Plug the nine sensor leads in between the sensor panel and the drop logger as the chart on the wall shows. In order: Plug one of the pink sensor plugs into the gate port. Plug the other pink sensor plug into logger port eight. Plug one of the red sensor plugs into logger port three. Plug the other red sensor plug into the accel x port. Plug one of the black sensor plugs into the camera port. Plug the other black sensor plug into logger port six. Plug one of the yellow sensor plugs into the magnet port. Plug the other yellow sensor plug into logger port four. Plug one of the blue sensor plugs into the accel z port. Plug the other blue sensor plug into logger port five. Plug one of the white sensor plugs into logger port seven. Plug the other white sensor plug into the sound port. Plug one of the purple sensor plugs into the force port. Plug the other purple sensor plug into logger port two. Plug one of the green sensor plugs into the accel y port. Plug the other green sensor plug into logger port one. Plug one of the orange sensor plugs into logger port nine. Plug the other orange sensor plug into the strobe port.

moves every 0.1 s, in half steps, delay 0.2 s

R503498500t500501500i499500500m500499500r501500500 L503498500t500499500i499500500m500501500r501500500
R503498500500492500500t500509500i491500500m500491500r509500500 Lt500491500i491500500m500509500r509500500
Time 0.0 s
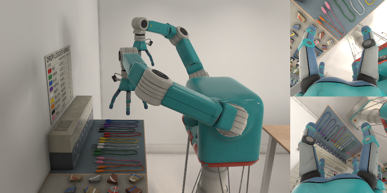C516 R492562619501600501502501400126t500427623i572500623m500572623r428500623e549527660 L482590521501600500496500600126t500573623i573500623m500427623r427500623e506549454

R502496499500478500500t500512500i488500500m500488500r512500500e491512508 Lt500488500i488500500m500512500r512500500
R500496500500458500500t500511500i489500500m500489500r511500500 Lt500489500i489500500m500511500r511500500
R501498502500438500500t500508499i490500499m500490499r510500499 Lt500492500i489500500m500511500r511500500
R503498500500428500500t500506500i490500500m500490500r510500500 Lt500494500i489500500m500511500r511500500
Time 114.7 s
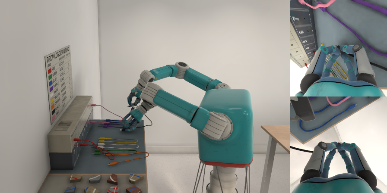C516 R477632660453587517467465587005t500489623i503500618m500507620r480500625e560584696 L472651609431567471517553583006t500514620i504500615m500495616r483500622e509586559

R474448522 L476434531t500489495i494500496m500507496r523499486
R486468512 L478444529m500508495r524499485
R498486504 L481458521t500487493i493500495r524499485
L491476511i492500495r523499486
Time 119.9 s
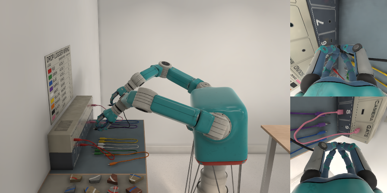C516 R451626640428569499450449570005t500489623i503500618m500507620r480500625e532584700 L436645591427569496545551573009t500516622i505500617m500494617r483500622e500584529

L497498500r524497484
Lr524497485
Lr524497485
Lr524497485
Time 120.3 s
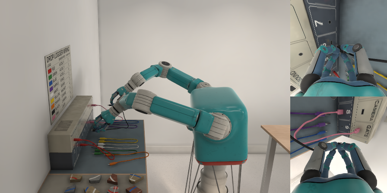C516 R451626640428569499450449570005t500489623i503500618m500507620r480500625e532584700 L434646591427569496545551573009t500516622i505500617m500494617r483500622e500586530

Lr524497485
L500496500t499487493r524497485
L493496501500504500500t499487493r524497485
L486498502500510503500t499487493r524497485
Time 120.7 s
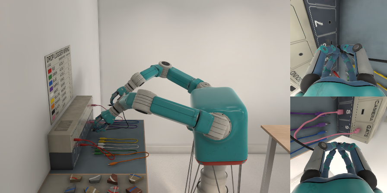C516 R451626640428569499450449570005t500489623i503500618m500507620r480500625e532584700 L434646591427569496545551573009t500516622i505500617m500494617r483500622e500586530

L479498500500510503500t499487493r524497485
L476496499500508503500t499487493r524497485
L483496501t499487493r524497485
L487496500498502501500t499487493r524497485
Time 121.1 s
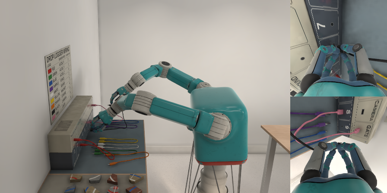C516 R451626640428569499450449570005t500489623i503500618m500507620r480500625e532584700 L430646591427568501549552570009t500516622i505500617m500494617r483500622e499587529

L488498502490502501500t499487493r524497484
L488500502483500499500t499485492i490500493m500511492r526497482
L490500501487500500500t499482489i486500489m500515488r531497477
Lt499479486i482500485m500519484r534498473
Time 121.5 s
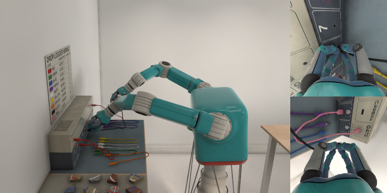C516 R452626640428569499450449570005t500489623i503500618m500507620r480500625e532584700 L427647592426568499550556566009t500516622i505500617m500494617r483500622e499589531

Lt499476484i479500482m500522481r537498469
Lt499474482i476500478m500525477r540498463
Lt499472479i474500474m500527473r542498458
Lt499473479r542498458
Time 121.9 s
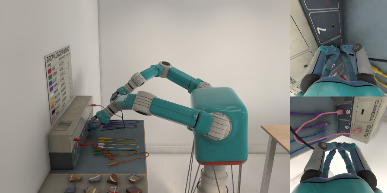C516 R451626640428569499450449570005t500489623i503500618m500507620r480500625e532584700 L427647592427568496550558564007t500514621i504500616m500494616r483500622e500589534

Lt499473480m500527474r542498459
L490498498498500501500t499473480r542498459
L485500497t499473480r542498458
L479500497497498503500t499473480r542498458
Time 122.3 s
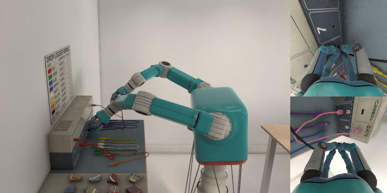C516 R451626640428569499450449570005t500489623i503500618m500507620r480500625e532584700 L427647592427568496550558564006t500514621i504500615m500494616r483500622e500589534

L475500495497498503500t500472477r542500461
L475500495
L478500495500500503500
hold
